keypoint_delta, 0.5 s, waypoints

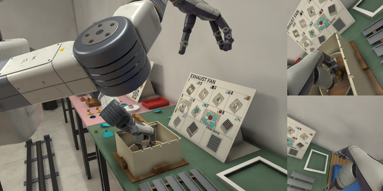R 154 86 677, 0 100 0, 98 0 17, 96, tips 15 -12 123, 21 106 124, 4 106 125, -13 107 122, -28 104 102. L -30 480 852, -1 99 15, -85 7 -53, 11, tips 15 -33 124, 24 -60 125, 6 -58 125, -10 -40 66, -21 -39 59. Base. Camera 1346, -2 29 96, 100 8 0

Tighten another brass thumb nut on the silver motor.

R500500500t500500500 L494500510519500497507502464t502486495i498508497m499505498r500500495l502500495 B500500500
